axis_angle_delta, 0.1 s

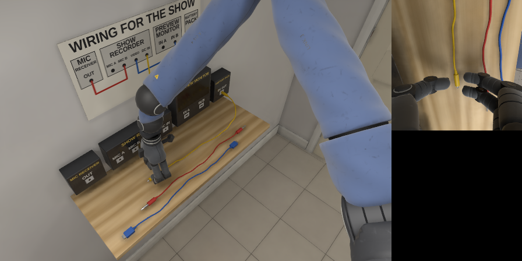R 643 -471 33, 6 4 -100, -75 66 -3, 24, tips 0 -25 158, 15 22 160, -15 22 160. Base. Camera 351 42 850, 17 -67 -72, -97 -25 0

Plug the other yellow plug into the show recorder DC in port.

position: 0.1 0.1 -0.2; rotation: -0.04 0.20 0.98 4.0; gripper: 2.5; thumb: 0.0 -0.1 0.1; index: 0.0 0.0 0.0; middle: 0.0 0.0 0.0
base: 0.0 0.0 0.0
